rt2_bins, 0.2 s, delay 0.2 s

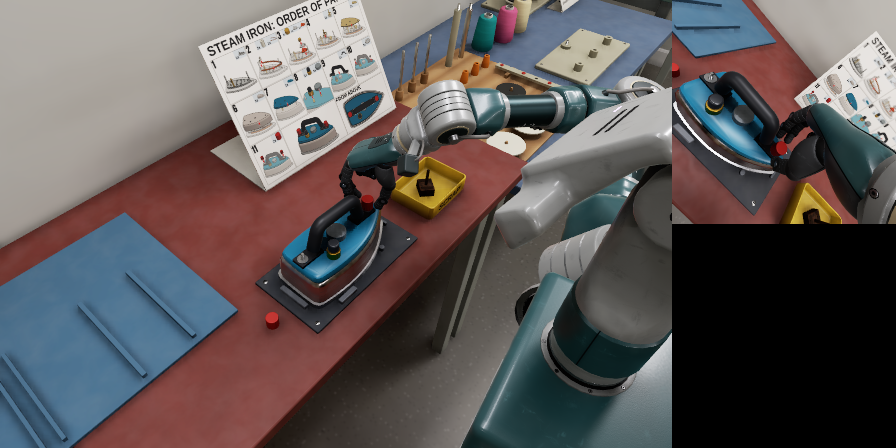R 419 -247 105, 0 0 -100, 99 16 0, 28, tips 15 25 125, 24 68 125, 6 68 126, -10 40 66, -21 39 59. Base. Camera 113 308 707, 38 -57 -72, -83 -56 0

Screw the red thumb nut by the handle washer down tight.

0 128 128 128 128 128 128 213 128 126 127 128 126 128 128 124 127 128 128 128 128 128 128 128 128 128
